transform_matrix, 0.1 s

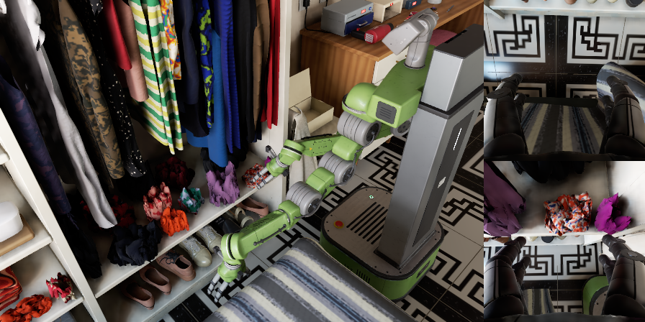R 393 335 85, 52 0 -85, 0 -100 0, 119, tips 18 -68 147, 18 67 147, -18 67 147, -18 -67 147. L 143 773 15, 20 0 -98, 0 -100 0, 126, tips 18 74 147, 18 -74 147, -18 -74 147, -18 74 147. Camera -544 1252 1262, 59 -49 -64, -67 -75 -5
right matrix: 0.853 0.000 0.523 0.393 0.000 -1.000 -0.001 0.335 0.523 0.001 -0.853 0.085; gripper: 0.119; thumb: 0.018 -0.068 0.147; index: 0.018 0.067 0.147; middle: -0.018 0.067 0.147; ring: -0.018 -0.067 0.147
left matrix: 0.981 0.001 0.195 0.143 0.000 -1.000 0.003 0.773 0.195 -0.003 -0.981 0.015; gripper: 0.126; thumb: 0.018 0.074 0.147; index: 0.018 -0.074 0.147; middle: -0.018 -0.074 0.147; ring: -0.018 0.074 0.147

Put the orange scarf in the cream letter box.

right matrix: 0.853 0.000 0.522 0.401 0.000 -1.000 -0.001 0.335 0.522 0.001 -0.853 0.082; middle: -0.018 0.068 0.147
left matrix: 0.981 0.001 0.195 0.143 0.001 -1.000 0.002 0.773 0.195 -0.002 -0.981 0.015
